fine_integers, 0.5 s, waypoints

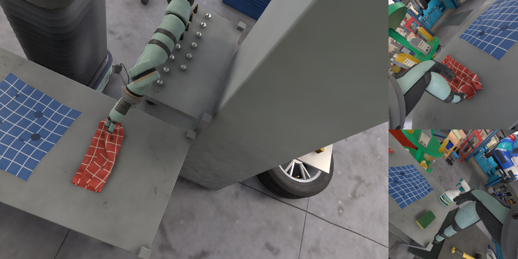R 404 23 1200, 0 0 -100, 100 0 0, 81, tips 13 -10 103, 18 89 104, 3 90 105. L 471 515 941, 0 -8 -100, -99 11 -1, 43, tips 13 -12 104, 18 -68 105, 4 -68 105. Camera 775 655 1765, -43 11 -90, -33 90 27
40380,2292,120012,-22216,-22197,52,8060,1259,-1033,10330,1784,8897,10429,338,8962,10529,47074,51458,94058,20619,-22928,912,4280,1260,-1245,10436,1761,-6774,10534,357,-6797,10524

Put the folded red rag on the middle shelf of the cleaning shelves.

40440,2315,119971,-22213,-22198,61,8060,1258,-1031,10331,1784,8896,10429,337,8960,10529,47942,51395,95827,20624,-22921,922,4063,1268,-1257,10438,1764,-6625,10560,356,-6565,10516
